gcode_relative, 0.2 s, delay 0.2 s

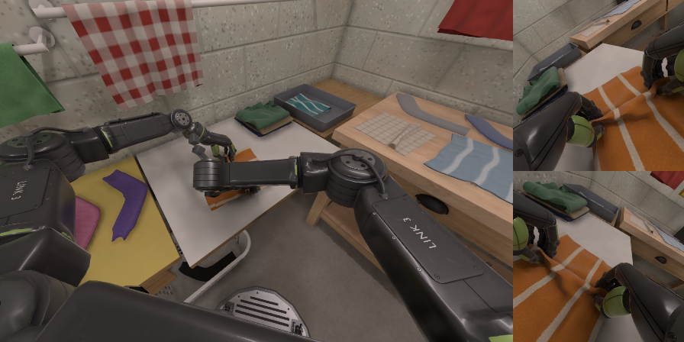R 442 138 15, 16 11 -98, 75 -66 5, 0, tips 16 46 121, 21 59 124, 5 59 123, -12 63 120, -27 59 109. L 546 234 15, -11 -16 -98, -65 76 -5, 1, tips 17 -46 120, 21 -61 125, 4 -62 124, -12 -65 120, -28 -60 110. Base. Head 12 48. Camera 98 18 495, 65 14 -74, 21 -98 0

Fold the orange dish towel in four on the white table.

T1 G91 G1 X0.2 Y-0.2 Z5.0
T2 G91 G1 X0.4 Y0.0 Z5.8 A0.0 B-0.5 C-0.1 S0.0
